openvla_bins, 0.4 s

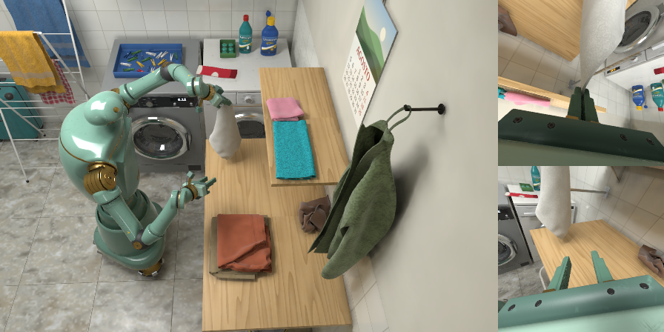R -179 63 1698, 52 -36 77, 84 9 -53, 38. L -96 -292 1716, 61 17 78, -47 -71 53, 3. Base. Camera 2450, 3 -60 -80

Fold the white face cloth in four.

140 130 126 91 144 107 98 137 120 135 130 161 162 1 128 128 128
